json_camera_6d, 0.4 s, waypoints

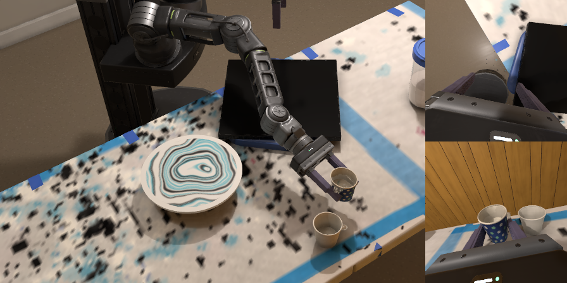R 337 121 1538, 65 69 -33, -76 55 -35, 53. L 220 -419 1980, 8 69 72, -23 71 -66, 110. Camera 1298, -8 -69 -71
{"right": {"position": [0.337, 0.121, 1.538], "rotation": [0.063, -0.475, -0.878, -0.758, 0.550, -0.352], "gripper": 0.053}, "left": {"position": [0.220, -0.419, 1.980], "rotation": [0.970, 0.111, -0.216, -0.230, 0.712, -0.663], "gripper": 0.110}}

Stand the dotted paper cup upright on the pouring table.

{"right": {"position": [0.311, 0.095, 1.597], "rotation": [0.144, -0.539, -0.830, -0.624, 0.602, -0.499], "gripper": 0.051}, "left": {"position": [0.220, -0.419, 1.980], "rotation": [0.970, 0.110, -0.217, -0.230, 0.711, -0.664], "gripper": 0.110}}
